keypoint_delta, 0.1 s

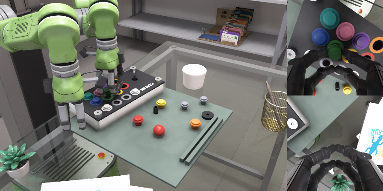R -184 437 541, -3 100 0, 24 1 -97, 0, tips 18 -4 147, 18 6 147, -18 6 146, -18 -5 147. L -113 467 747, 0 100 0, 27 0 96, 26, tips 19 20 147, 18 -22 147, -18 -7 143, -18 7 143. Base. Camera 551, -1 55 84, 100 2 0

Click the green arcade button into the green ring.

R500500500500500500500500500t500510495i500485493m500487494r500512494 L500505500497500485505500515t500488496i500517494m500501500r500499500 B500500500
